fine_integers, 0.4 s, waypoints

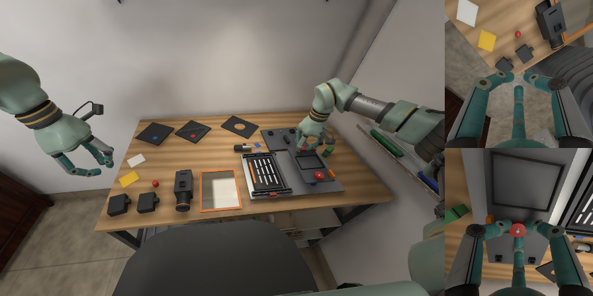R 541 -385 856, 0 1 -100, 37 93 1, 23, tips 0 -22 146, 15 10 146, -16 9 146. L 403 285 997, 0 -18 -98, 0 -98 18, 20, tips 0 18 147, 16 -9 147, -15 -9 147. Base. Head -6 46. Camera 106 -7 1337, 69 -7 -72, -10 -100 0
54072,-38500,85565,-5920,-30836,-115,2305,0,-2227,14566,1518,1022,14609,-1569,882,14598,40261,28476,99736,29633,35,62,1994,0,1797,14678,1581,-896,14691,-1526,-912,14663,0,0,0,-996,7986

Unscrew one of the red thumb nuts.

54116,-38675,85655,10584,-29622,22,854,0,-1439,14250,420,133,14011,-388,220,13997,40266,28447,99742,29640,34,63,1955,0,1803,14678,1545,-856,14712,-1561,-853,14674,1,6,-3,-996,7962
